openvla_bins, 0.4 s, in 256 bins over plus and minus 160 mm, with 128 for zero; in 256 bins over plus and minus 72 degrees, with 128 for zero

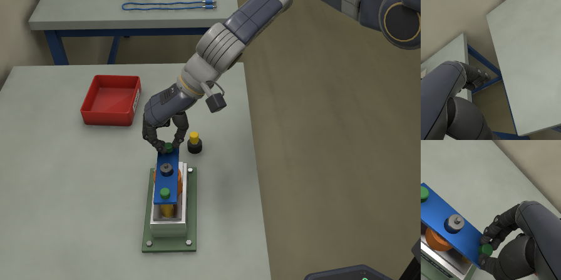R -87 9 861, 2 70 71, -98 14 -12, 10, tips 15 33 124, 24 58 125, 6 59 125, -10 40 64, -21 39 57. L 118 283 399, 1 70 71, 98 -13 12, 96, tips 15 12 123, 21 -106 124, 4 -106 125, -13 -107 122, -28 -104 102. Base. Camera 760, -1 -70 -71

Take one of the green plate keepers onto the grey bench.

128 125 125 128 128 128 0 127 124 129 128 130 128 128 130 129 128 128 125 128 129 126 128 128 128 128 128 128 255 128 128 128 128 128 128 128 128 128 128 128 128 128 128 128 128 128 128
